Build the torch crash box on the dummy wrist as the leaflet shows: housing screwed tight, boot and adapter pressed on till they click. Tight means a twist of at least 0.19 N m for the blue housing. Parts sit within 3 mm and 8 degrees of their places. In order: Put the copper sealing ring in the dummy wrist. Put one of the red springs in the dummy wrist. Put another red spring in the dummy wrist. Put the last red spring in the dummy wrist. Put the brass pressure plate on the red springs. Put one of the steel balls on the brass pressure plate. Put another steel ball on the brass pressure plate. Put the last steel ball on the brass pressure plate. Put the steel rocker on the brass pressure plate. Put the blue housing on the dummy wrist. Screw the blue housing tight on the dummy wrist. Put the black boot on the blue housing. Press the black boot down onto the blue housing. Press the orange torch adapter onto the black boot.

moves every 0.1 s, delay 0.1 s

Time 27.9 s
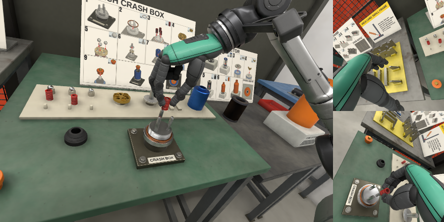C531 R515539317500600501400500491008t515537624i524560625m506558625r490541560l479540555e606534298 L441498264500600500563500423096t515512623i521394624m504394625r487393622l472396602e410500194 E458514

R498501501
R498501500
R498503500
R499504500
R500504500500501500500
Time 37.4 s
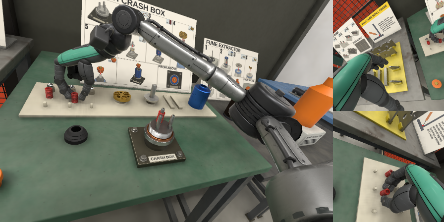C531 R461561335500600500400500506014t515532624i524560625m506561625r490540566l478539560e564533318 L441497264500600500563500423096t515512623i521394624m504394625r487393622l472396602e410499194 E458514

Rt500503500i500495500m500496500
Rt500504500i500494500m500495500
Rt500499500i500500499m500495500
Rt500504499i499498499m500499499r500500499
R500500500t501507498i499497499r500500497l501500497
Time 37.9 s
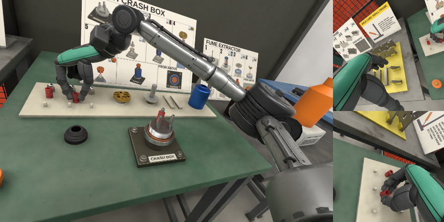C531 R461561335500600500400500506008t515532625i524556626m507555626r490540566l478539560e564533318 L441497264500600500563500423096t515512623i521394624m504394625r487393622l472396602e410499194 E458514

Rt501506498i500498499
Rt501506499i500497499m500499500r500500497
Rt500504499m500498499r500501498l500501498
R500496500i499496499
R500489499
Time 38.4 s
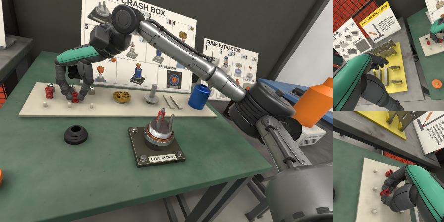C531 R461561335500600500400500506007t515534624i524556626m507557625r491540562l479540556e564533318 L441497264500600500563500423096t515512623i521394624m504394625r487393622l472396602e410499194 E458514

R499481499t501505499r499501499l500500499
R500474500
R504471499
R509470497r500500499
R517474493
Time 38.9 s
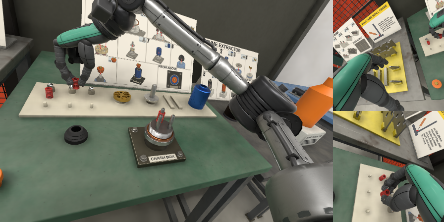C531 R461549335500600500400500506007t515534624i524555626m507557625r490541561l478540555e562529318 L441497264500600500563500423096t515512623i521394624m504394625r487393622l472396602e410499194 E458514

R526479490500501500500t502506498
R532484488l500500499e528495494
R533486487m499498499r500501499
R533486486
R532486485i499496499
